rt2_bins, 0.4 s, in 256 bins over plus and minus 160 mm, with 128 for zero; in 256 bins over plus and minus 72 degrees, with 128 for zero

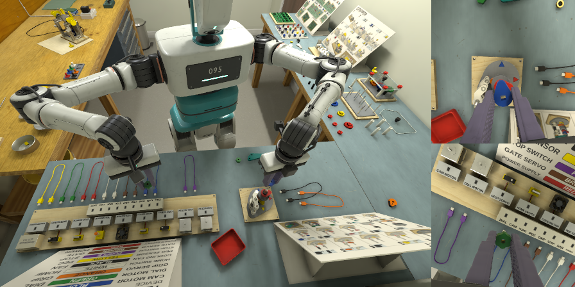R 391 -321 198, 0 0 -100, 2 -100 0, 23. L 514 70 173, 0 1 -100, 7 100 1, 27. Base. Camera 709 -224 782, -54 23 -81, 36 93 2

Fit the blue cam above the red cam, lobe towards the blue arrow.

0 128 128 128 128 128 128 254 131 125 107 128 127 112 254 128 128 128
